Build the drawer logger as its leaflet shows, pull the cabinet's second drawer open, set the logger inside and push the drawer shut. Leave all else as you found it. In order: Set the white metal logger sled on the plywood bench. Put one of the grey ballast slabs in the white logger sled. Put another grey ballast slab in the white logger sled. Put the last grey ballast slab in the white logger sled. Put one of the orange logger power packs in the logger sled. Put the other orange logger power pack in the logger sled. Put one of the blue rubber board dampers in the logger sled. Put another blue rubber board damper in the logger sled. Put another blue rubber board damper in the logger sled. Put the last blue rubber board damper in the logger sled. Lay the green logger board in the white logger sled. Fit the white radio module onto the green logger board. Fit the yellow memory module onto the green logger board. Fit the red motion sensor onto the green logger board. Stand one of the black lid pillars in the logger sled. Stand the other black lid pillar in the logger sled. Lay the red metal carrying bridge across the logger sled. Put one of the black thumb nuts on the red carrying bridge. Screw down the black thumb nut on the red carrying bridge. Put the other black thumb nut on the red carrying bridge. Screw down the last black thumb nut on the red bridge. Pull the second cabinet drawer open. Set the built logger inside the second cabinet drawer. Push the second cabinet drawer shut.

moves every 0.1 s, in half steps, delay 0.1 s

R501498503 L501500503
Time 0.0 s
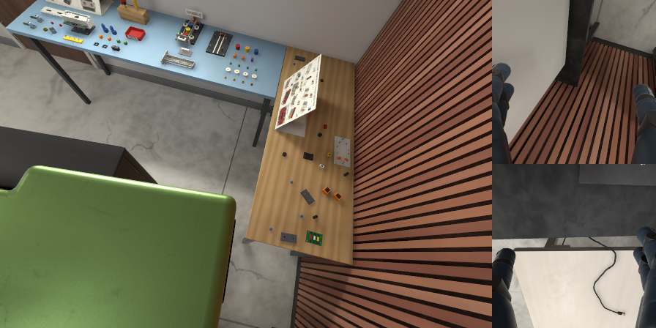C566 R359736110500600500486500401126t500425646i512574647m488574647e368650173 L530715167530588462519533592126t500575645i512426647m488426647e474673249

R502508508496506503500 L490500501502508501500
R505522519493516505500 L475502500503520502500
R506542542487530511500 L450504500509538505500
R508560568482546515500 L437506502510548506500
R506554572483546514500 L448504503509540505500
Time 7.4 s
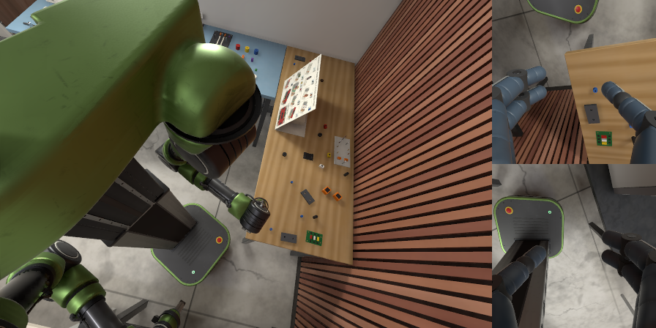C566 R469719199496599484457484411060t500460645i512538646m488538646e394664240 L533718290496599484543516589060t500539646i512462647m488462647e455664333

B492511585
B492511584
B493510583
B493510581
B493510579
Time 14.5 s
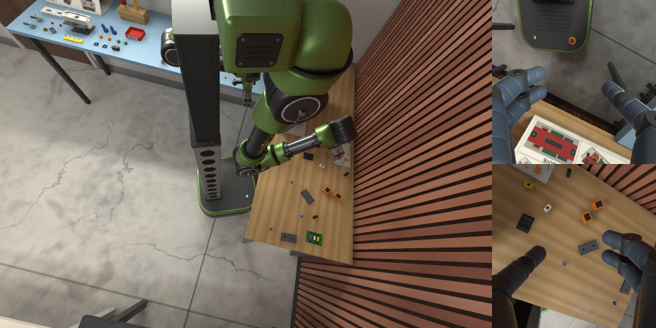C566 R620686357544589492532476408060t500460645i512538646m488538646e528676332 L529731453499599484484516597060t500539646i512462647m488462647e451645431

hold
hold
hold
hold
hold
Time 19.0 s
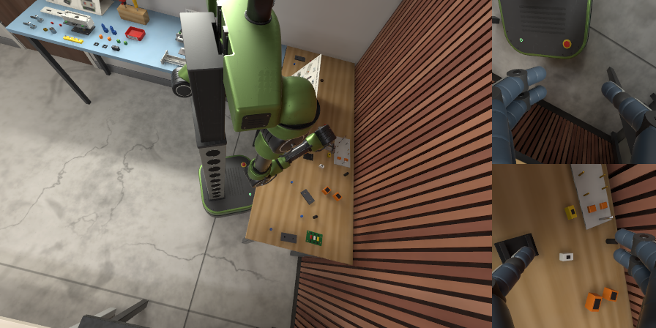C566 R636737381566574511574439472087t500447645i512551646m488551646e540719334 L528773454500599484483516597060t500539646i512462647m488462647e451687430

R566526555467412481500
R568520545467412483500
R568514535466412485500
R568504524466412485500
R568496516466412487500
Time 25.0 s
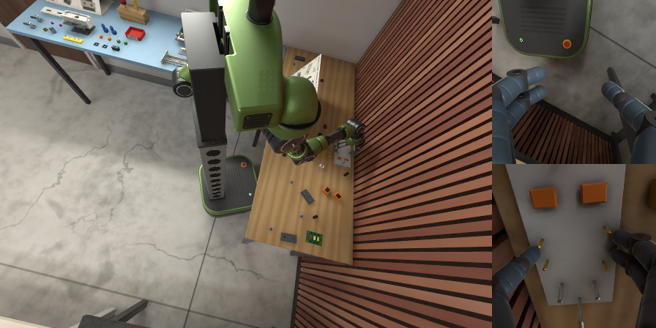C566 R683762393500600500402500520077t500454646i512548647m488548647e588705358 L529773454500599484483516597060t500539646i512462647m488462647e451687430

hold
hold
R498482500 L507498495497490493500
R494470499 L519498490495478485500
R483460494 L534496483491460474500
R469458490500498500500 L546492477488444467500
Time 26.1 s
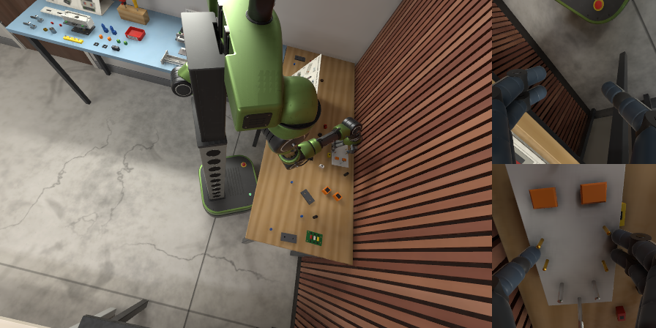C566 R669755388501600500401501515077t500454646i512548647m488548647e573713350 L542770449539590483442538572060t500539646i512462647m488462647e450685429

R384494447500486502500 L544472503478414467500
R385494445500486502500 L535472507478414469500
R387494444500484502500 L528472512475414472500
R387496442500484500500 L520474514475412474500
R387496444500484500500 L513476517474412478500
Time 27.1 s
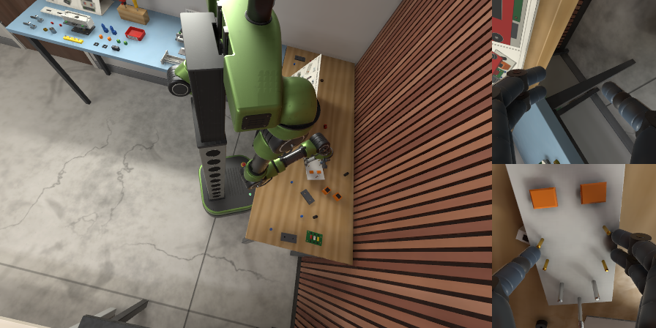C566 R625755366501600500400501494077t500454646i512548647m488548647e528718328 L552760454562573528436568465060t500539646i512462647m488462647e448682428

R390496449500486500500 L473494503468412495500
R403496455500488500500 L466498495465412499500
R423494466500490500500 L462498488465412501500
R453496480 L461500482462412504500
L460500475462414506500
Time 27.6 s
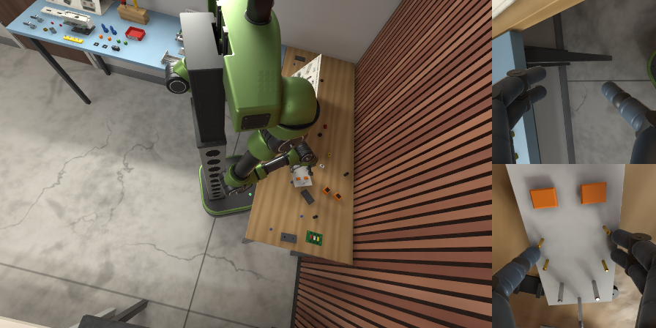C566 R606755357501600500401501486077t500454646i512548647m488548647e510712321 L546760455544579543469558424060t500539646i512462647m488462647e446680431

L457502469459414510500
R498496498500500502500 L455502460459416512500
L455498450458416514500
L458494444458420516500
L463490441458424518500
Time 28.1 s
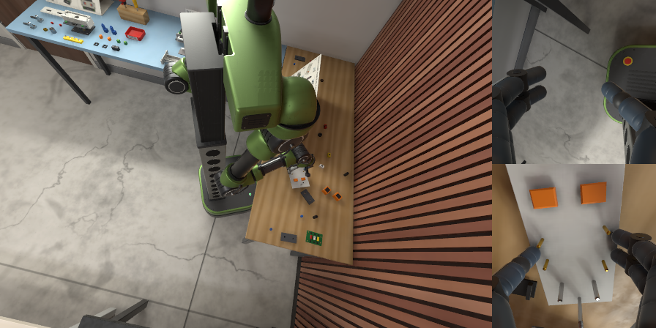C566 R603755356501600500401501485077t500454646i512548647m488548647e507711320 L536760447510593534524531408060t500539646i512462647m488462647e445678428

R500496502 L467490442459430518500
L476490448466444515500
L484490458475460513500
L491494474484476509500
L497496487491488504500
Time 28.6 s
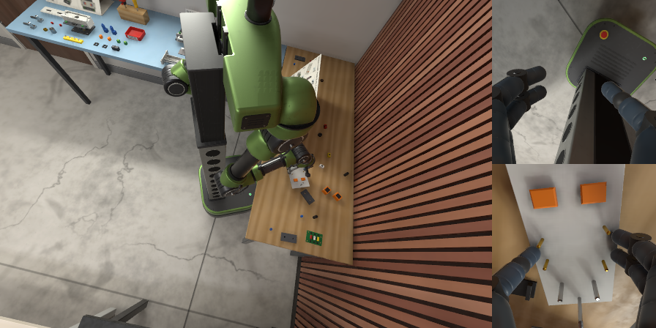C566 R603755356501600500401501485077t500454646i512548647m488548647e507711320 L530758436490599511558515420060t500539646i512462647m488462647e445677423

hold
hold
L500500500
hold
hold
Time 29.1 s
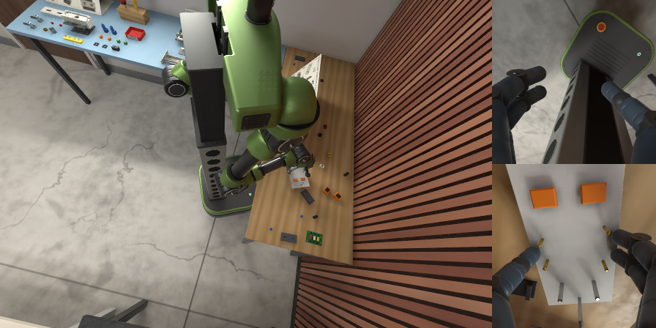C566 R603755356501600500401501485077t500454646i512548647m488548647e507711320 L529758435489599508560513421060t500539646i512462647m488462647e446677420

hold
hold
B500502496
B498507485
B496514469
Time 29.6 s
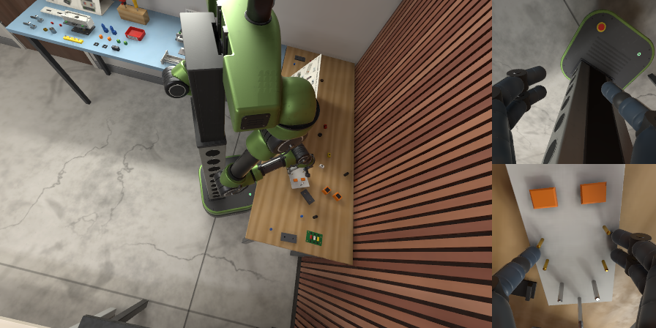C566 R603755355500600500401501486077t500454646i512548647m488548647e505711321 L530758436489599509559514420060t500539646i512462647m488462647e446677422

B495520454
B494526442
B493530434
B493531430
B493531430
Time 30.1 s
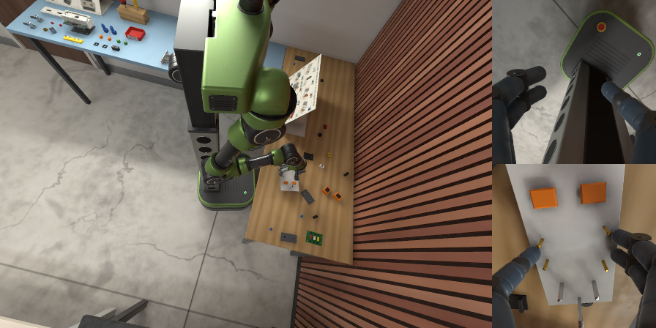C566 R590755350501600500400501505077t500454646i512548647m488548647e491711333 L534758443491599510543513411060t500539646i512462647m488462647e449677442

B494529435
B494525444
B495519457
B497512472
B499505488
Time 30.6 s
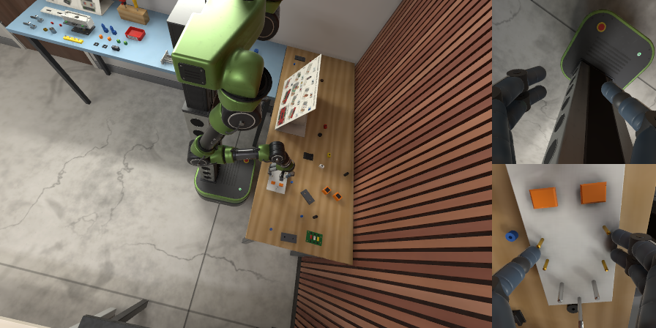C566 R576755348501600500403501526077t500454646i512548647m488548647e474711353 L540758451493599512523513404060t500539646i512462647m488462647e458677469

hold
hold
hold
hold
hold
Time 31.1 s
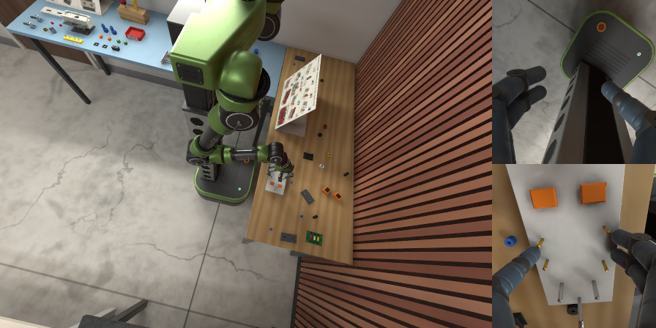C566 R576755347501600500404501527077t500454646i512548647m488548647e473711354 L541758450493599512522514403060t500539646i512462647m488462647e459677471

R504510501
R508524500
R508532498
R506528499
R502522500
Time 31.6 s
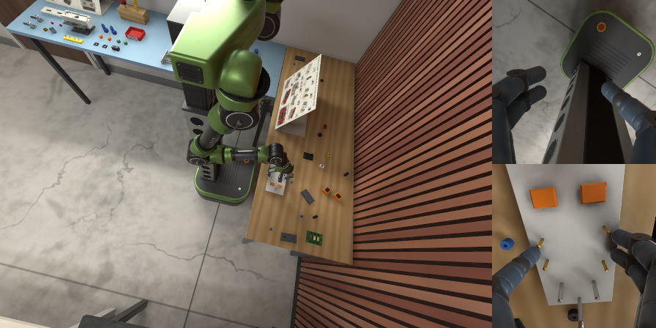C566 R577760347500600500404500527077t500454646i512548647m488548647e474711355 L541758450493599512522513403060t500539646i512462647m488462647e459677471

R500516500
R498510500
hold
hold
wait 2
R500502500t500524496i500479498m500479498
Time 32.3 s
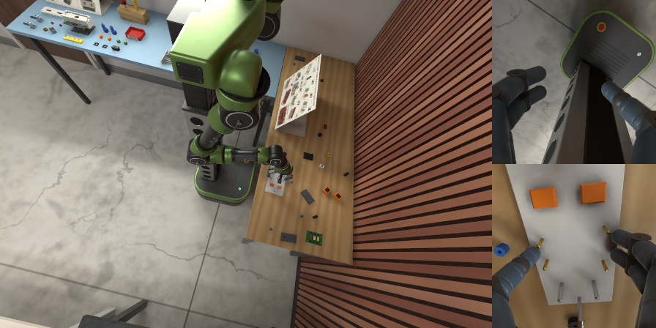C566 R577762347500600500404500527077t500454646i512548647m488548647e474711355 L541758451493599512522513403060t500539646i512462647m488462647e459677471

Rt500517498i500485499m500485499
Rt500503500i500496500m500496500
Rt500493500i500504500m500504500
Rt500492500i500506500m500506500
Rt500491500m500507500
Rt500496500i500505499m500505499
Rt500499500i500502500m500502500
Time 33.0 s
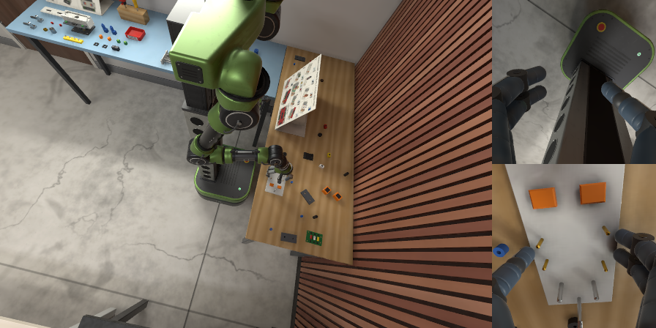C566 R577762347500600500404500527088t500447646i512552647m488552647e474711355 L541758451493599512522513403060t500539646i512462647m488462647e459677471

R500498500i500500499m500499500
R500488500i500499500
R500474500
R500450500
R498432500
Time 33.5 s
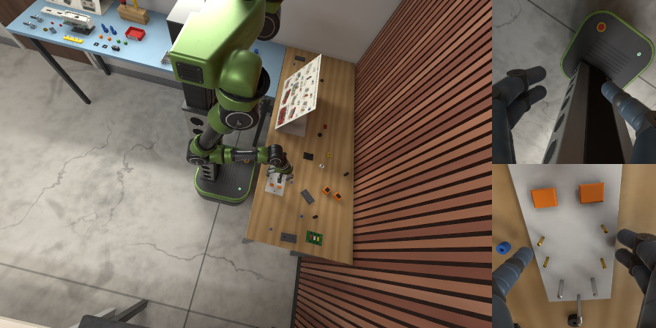C566 R576760347501600500404501527090t500446646i512553646m488553647e473711355 L541758451493599512522513403060t500539646i512462647m488462647e459677471

R498428498
R498436498
R500458498
hold
hold
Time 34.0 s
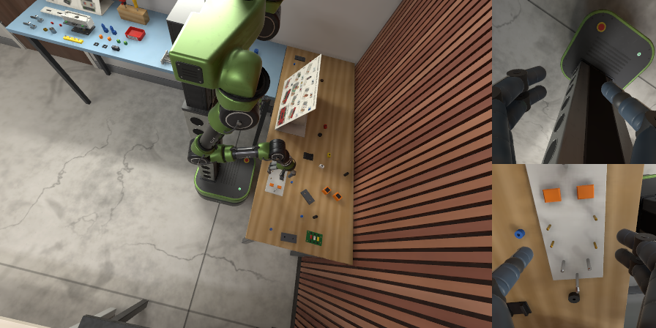C566 R576748347501600500404501527090t500446646i512553646m488553647e475711355 L541758451493599512522513403060t500539646i512462647m488462647e459677471

hold
R500498500
hold
R489500498500504500500t500508500i500491500m500492500 L508502492496504501500t500504500i500496500m500496500
R472504496498510502500t500512500i500488500m500489500 L521504475491508504500
R443510490497520503500t500512500i500488500m500489500 L542506448483518506500i500496500m500496500
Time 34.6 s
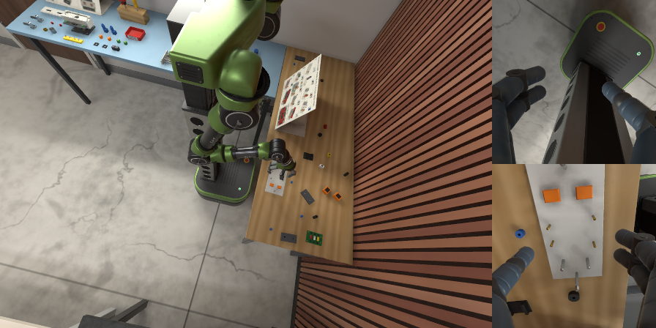C566 R575748347501600500404501528082t500450646i512549647m488549647e475711355 L541758450493599511521513403063t500541646i512461647m488461647e459677470

R413516485495530505500t500502500i500498500m500498500 L559502417474530510500
R383520481495538507500t500510499i500492500m500492500 L574492391468540511500
R365520475495544507500t500502500i500498500m500499500 L580478373464546512500
R354520471496548509500t500512498i500491499m500491499 L583462367463548508500
R350520470494550510500t500499500i500499500m500498500 L583448367464546504500
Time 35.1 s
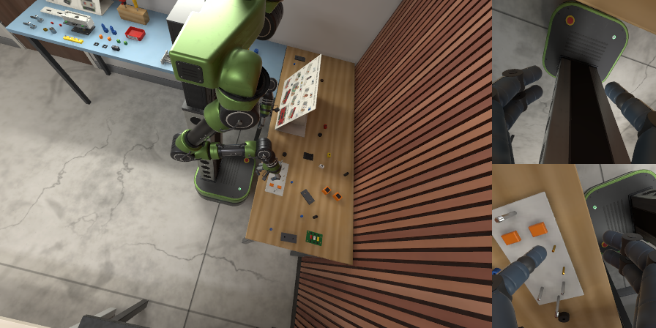C566 R555751344496600498413498549061t500461645i512538647m488540647e458702354 L554757431487599495498495400068t500543646i512458647m488458647e478696483

R354522471494550510500t500499500m500499500 L584436371465542498500
R361522474496546509500t500496501 L585428376466536493500
R383518479496540509500i500502500 L589424384467528489500
R407514486497530507500i500501500 L597422392468516485500
R439510491499520504500e483458596 L608420404469504482500
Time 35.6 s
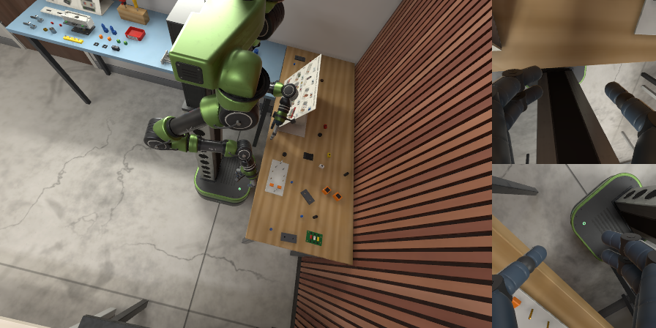C566 R527755338490599497433495574060t500461646i512538646m488538647e438683358 L571744406487596476472473408068t500543646i512458647m488458647e508713477

Re497478587 L621416416470494478500
L627414428472488476500
L627412437472486476500
R500500498 L627410445474484475500
Re498500490 L627410455476482475500
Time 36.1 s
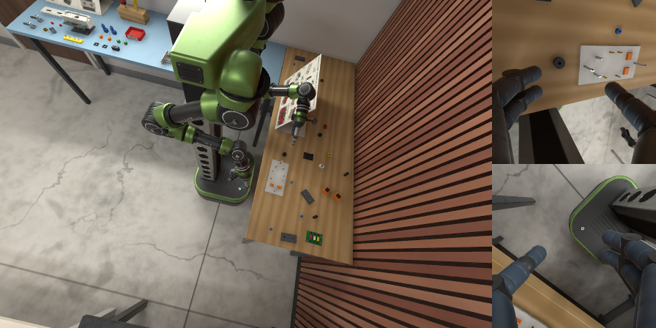C566 R522756337488599498438494578060t500461646i512538646m488538647e437677373 L598725388505590456471459414068t500543646i512458647m488458647e532719464

L631410471478478474500
Re495500477 L632410487480476476500
L636420511485472477500
Re494500475 L637440537492468481500
L637462564497464484500
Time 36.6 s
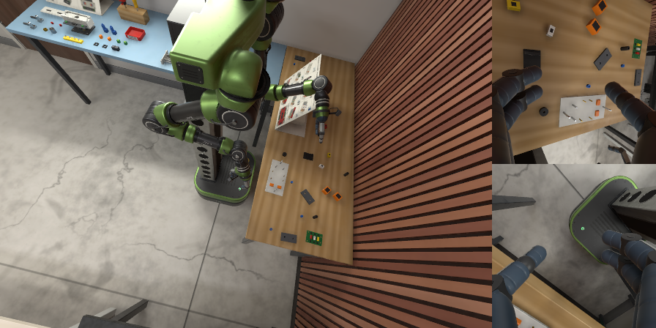C566 R522756337488599498438494578060t500461646i512538646m488538647e437677374 L626708386526581448478452415068t500543646i512458647m488458647e548719457

Re494500475 L634478585502462489500
L627490603503460493500
Re494500475 L622496614505460495500
L615502622505460497500
Re494500475 L610502627508460498500
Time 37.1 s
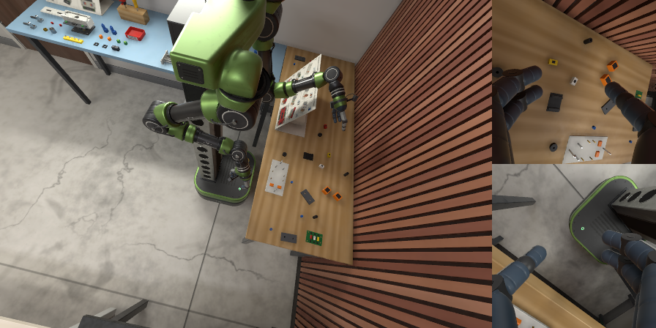C566 R522756337488599498438494578060t500461646i512538646m488538647e437677374 L652706406543580458499454411068t500543646i512458647m488458647e558717458

L603504633508462500500
Re494500475 L597506638508462500500
L585508643508462500500
Re494500475 L576512649506464501500
L567514653507464503500
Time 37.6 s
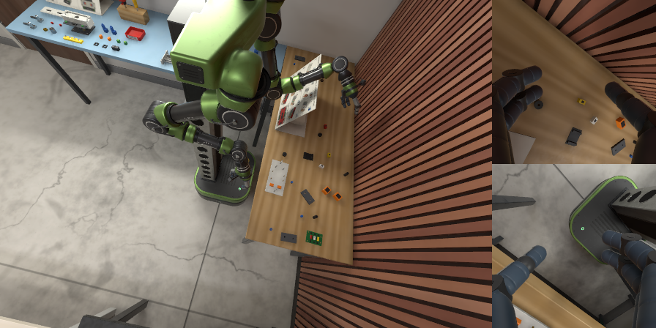C566 R522756337488599498438494578060t500461646i512538646m488538647e437677374 L670707431550582473521458412068t500543646i512458647m488458647e565715461

Re494500475 L560514657507464505500
L554514658509464504500
Re494500475 L548514657508466506500
L537516658508468506500
Re494500475 L528518660506468509500
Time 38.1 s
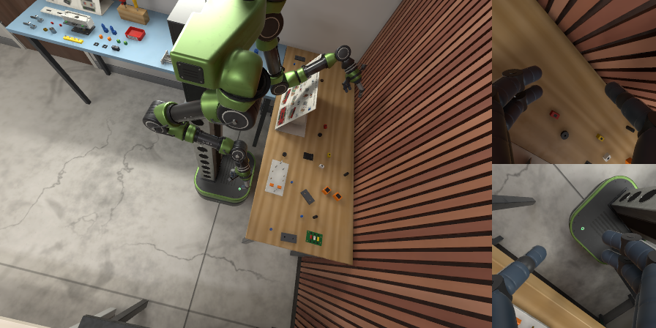C566 R522756337488599498438494578060t500461646i512538646m488538647e437677374 L682710463552585489542463417068t500543646i512458647m488458647e572713468

L518522664506468509500
Re494500475 L511526668507468511500
L503530667505468511500
Re494500475 L494534665505470513500
L485538663503470516500
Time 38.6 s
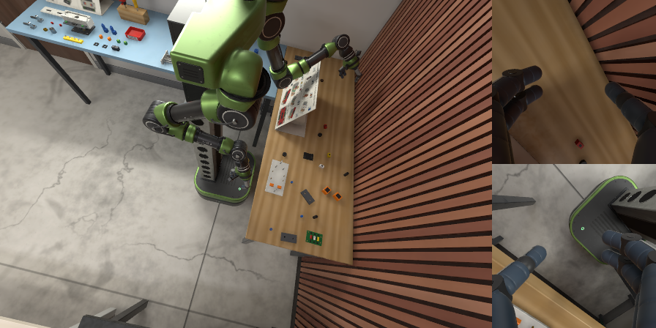C566 R522756337488599498438494578060t500461646i512538646m488538647e437677374 L685717500546589503564470429068t500543646i512458647m488458647e577709479

Re494500475 L477544661502470516500
R498500498 L468546659500472516500
Re494500475 L461548654500472518500
Re494500475 L452546650498474519500
Re493500471 L441548647496474519500
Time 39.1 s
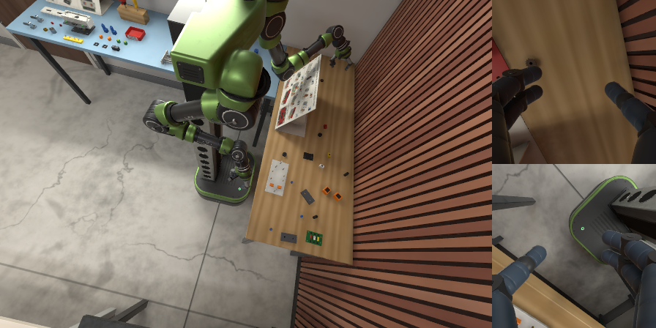C566 R522756338488599498438494578060t500461646i512538646m488538647e437677375 L679726532533594511579478443068t500543646i512458647m488458647e579705490

Re493500469 L431548642494474520500
Re493500469 L424550638495474522500
Re493500469 L419550631493474522500
L409550627491476523500
Re493500469 L400552621490476521500
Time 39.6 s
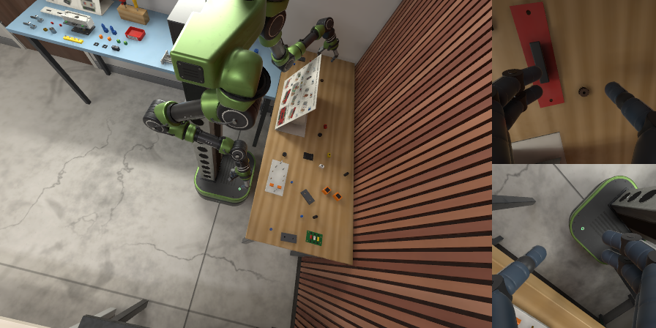C566 R522756338488599498438494578060t500461646i512538646m488538647e437677374 L666736558519598510590487457068t500543646i512458647m488458647e578701500

L393550616488476521500
Re493500471 L391548606488478519500
L390544594487478517500
Re493500471 L404542575489482515500
L426540553490488512500
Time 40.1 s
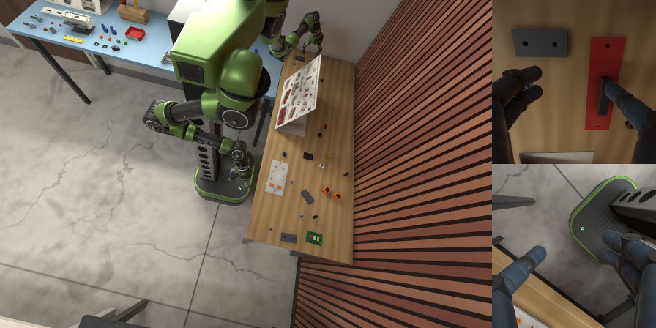C566 R522756338488599498438494578060t500461646i512538646m488538647e437677374 L642747581503600503597497474068t500543646i512458647m488458647e574694514

Re493500469 L454532533495492507500
L477520515
Re493500469
L498500500500500500500
Re493500469 L498498498
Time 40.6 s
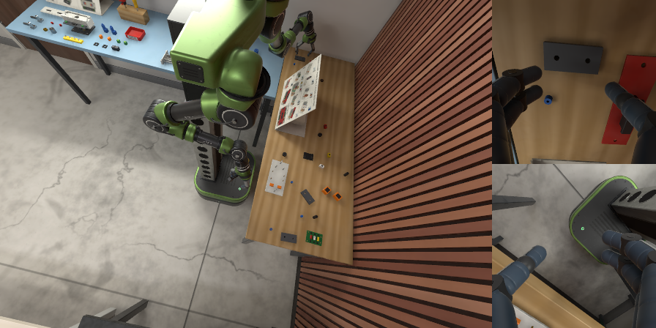C566 R522756338488599498438494578060t500461646i512538646m488538647e437677375 L637752585500600500597500477068t500543646i512458647m488458647e573693517

hold
hold
hold
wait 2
L499498496
Re494500475 L499496496
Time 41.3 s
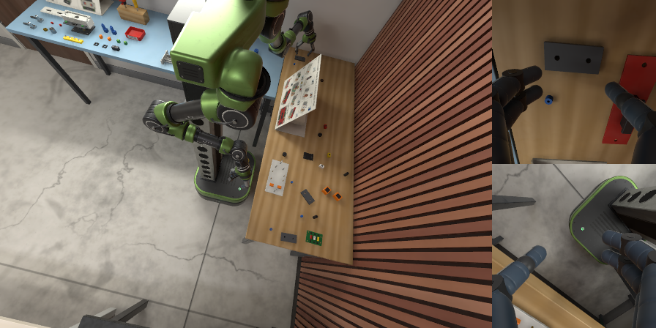C566 R522756338488599498438494578060t500461646i512538646m488538647e437677374 L637752585500600500597500477068t500543646i512458647m488458647e573693517

hold
hold
hold
L499514504
Re494500475 L499530513
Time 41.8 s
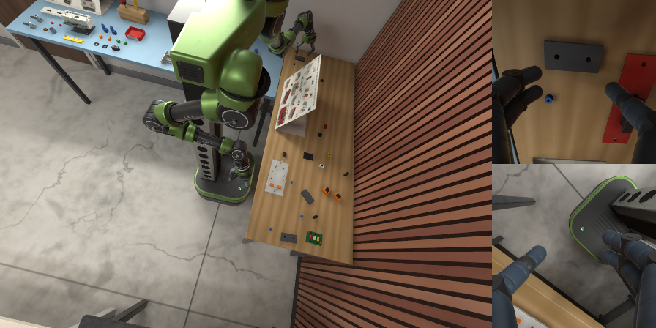C566 R522756338488599498438494578060t500461646i512538646m488538647e437677374 L637752585500600500597500477068t500543646i512458647m488458647e573693517

L500544518
Re493500471 L500546518
L499544513
Re493500469 L500534508502498500500
L498522502
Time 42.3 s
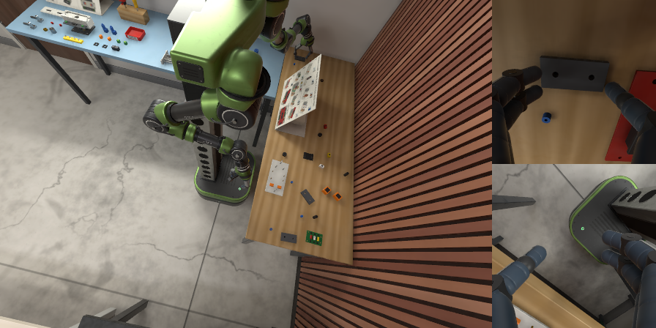C566 R522756338488599498438494578060t500461646i512538646m488538647e437677374 L637760589500600500597500477068t500543646i512458647m488458647e574689521

Re493500469
L500502498
Re493500469 Lt500496500i500504500m500504500
Lt500495500i500505500m500505500
hold
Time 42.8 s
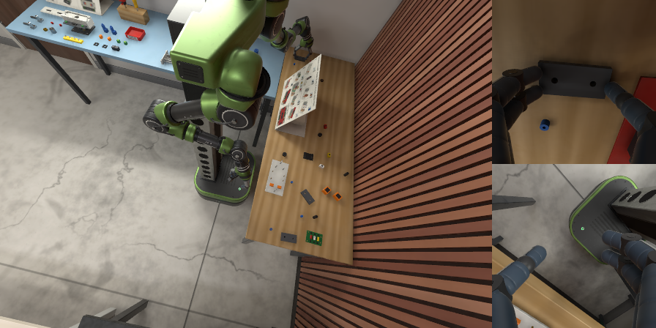C566 R521756338488599498438494578060t500461646i512538646m488538647e437677374 L637762589500600500598500478066t500542646i512459647m488459647e574688521

Lt500495500i500505500m500505500
Lt500495500i500505500m500505500
Lt500495500i500501500
Li500503500m500503500
Lt500490498i500508499m500508499
Lt500483496i500514498m500514498
L500496498t500481496i500515498m500515498
Re494500475 L500486498
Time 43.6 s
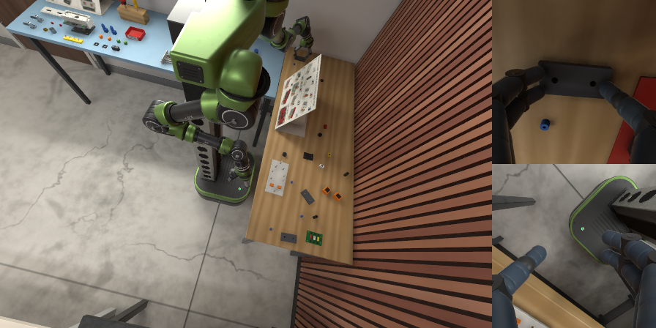C566 R521756338488599498438494578060t500461646i512538646m488538647e437677374 L637762589500600501598500478059t500537646i512461647m488461647e575688521

L500472498
Re493500471 L500458498
L498458498500500500500
Re493500469 L498468498
hold
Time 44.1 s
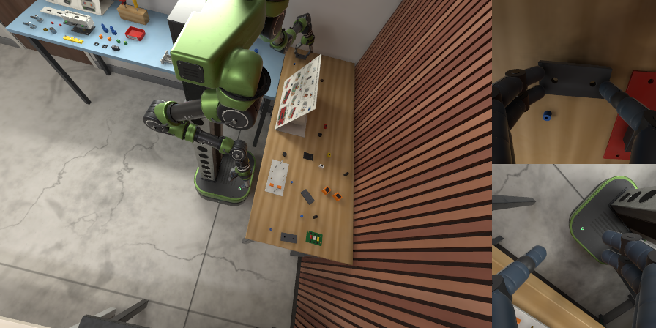C566 R522756338488599498438494578060t500461646i512538646m488538647e437677375 L637756589500600500598500478059t500537646i512461647m488461647e574689520

hold
hold
hold
hold
R499494496e494494475 L499490496e500490500
R499482496e494482475 L499478496e500480500
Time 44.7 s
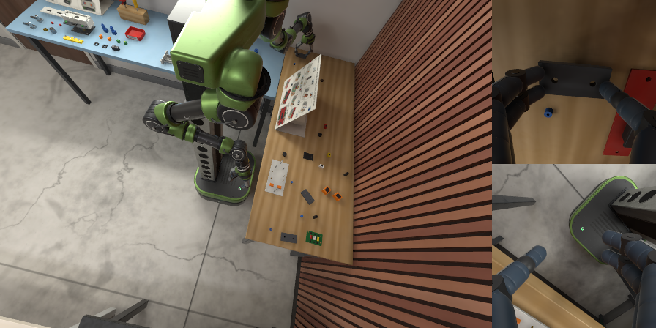C566 R522756338488599498438494578060t500461646i512538646m488538647e437677373 L637755589500600500598500478059t500537646i512461647m488461647e574689520

R499466496500500500500e495466479 L500462498e500464500
R497452497e498454490 L498446498e500454500
R499436496e497446495 L498434498e500448500
R499436496e497444497 L498434498e500446500
R499440496e500444498 L500438498e500444500
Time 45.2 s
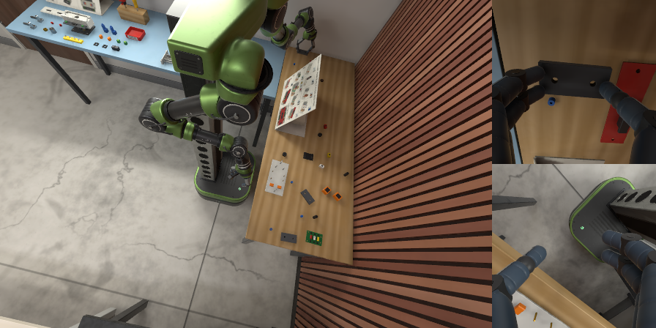C566 R522747338488599497438495578060t500461646i512538646m488538647e436671371 L637747589500600500597500478059t500537646i512461647m488461647e574683520

R497446497e500444498 L500442498e500444502
R497446497e500446498 L500442498e500444502
R497448497e500446498 L500444498e500446502
R499448496e500448498 L498442498e500446500
R499446496e500448498 L498442498e500446500
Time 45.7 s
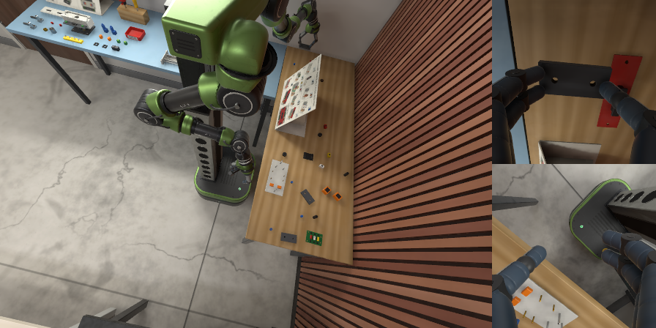C566 R522735338488599497438495578060t500461646i512538646m488538647e436657371 L637735589500600500597500478059t500537646i512461647m488461647e574670520

R499450496e502448498 L497446497e500446500
R499448496e500446498 L499444496e500444502
R497448497e500446498 L499444496e500442502
R497444497e500444498 L500440498e500442502
R497444497e500444498 L500442498e500442502
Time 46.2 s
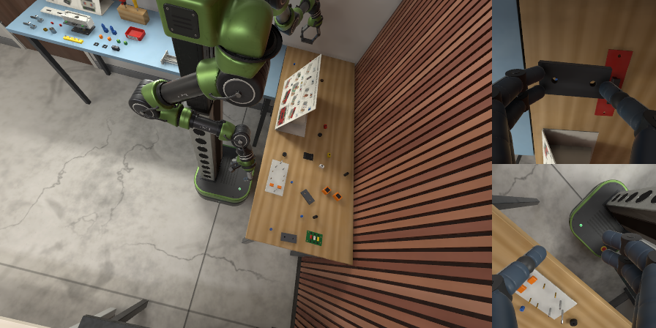C566 R522725338488599497438495578060t500461646i512538646m488538647e436649371 L637725589500600500597500478059t500537646i512461647m488461647e574661520

R499452496e502446498 L500448498e500442502
R499464496e504454499 L498460498e501446504
R499480496e504470499 L498474498e501462504
hold
hold
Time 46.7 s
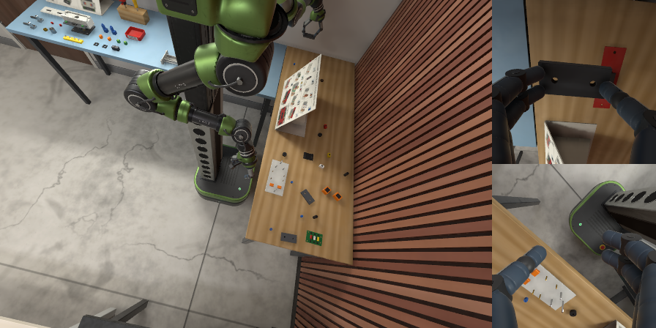C566 R522717338488599497438494578060t500461646i512538646m488538647e436639371 L637717589500600500597500478059t500537646i512461647m488461647e574650520

L500494498
hold
hold
hold
L512500481500506500500
